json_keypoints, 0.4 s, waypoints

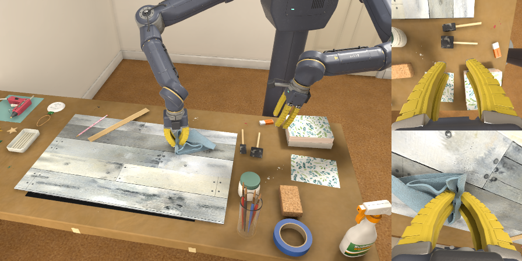R 417 -597 766, 0 0 -100, -6 -100 0, 7. L 486 -209 889, -7 -25 -97, -97 24 0, 42. Camera 1334 -637 1607, -76 10 -65, 14 99 -1
{"right": {"points": [417.0, -597.2, 885.7, 417.6, -583.8, 765.7, 416.0, -610.4, 765.7]}, "left": {"points": [494.0, -179.0, 1004.6, 456.3, -202.0, 888.9, 516.1, -216.8, 888.7]}}

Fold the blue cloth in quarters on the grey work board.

{"right": {"points": [417.2, -594.3, 890.7, 418.5, -572.3, 770.7, 415.8, -616.6, 770.8]}, "left": {"points": [494.0, -179.0, 1004.6, 456.9, -202.2, 888.9, 515.5, -216.6, 888.7]}}
